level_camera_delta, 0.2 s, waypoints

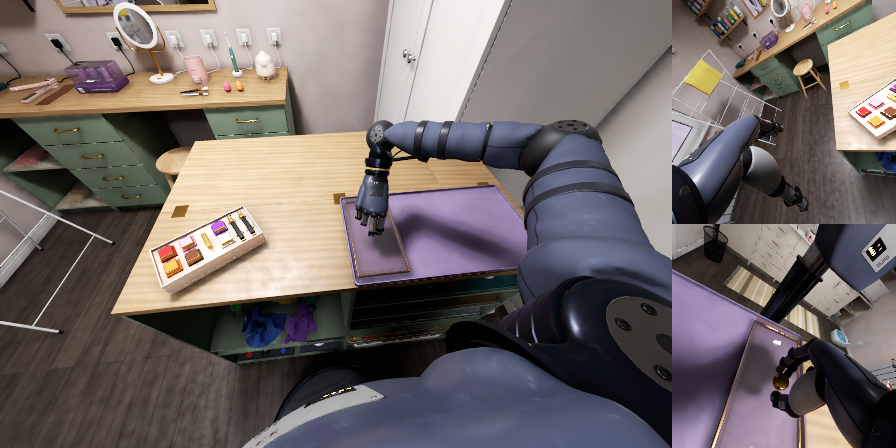R 105 485 384, 0 100 0, -16 0 -99, 26, tips 15 25 124, 24 67 125, 7 66 125, -10 41 66, -21 39 59. L -514 222 73, 0 100 0, 60 0 -80, 96, tips 15 12 123, 21 -106 124, 4 -106 125, -13 -107 122, -28 -104 102. Camera 532, 0 78 62, 100 0 0

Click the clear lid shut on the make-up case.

R500500500500500500492t500504500i500495500m500495500r500500500l500500500 L500500500
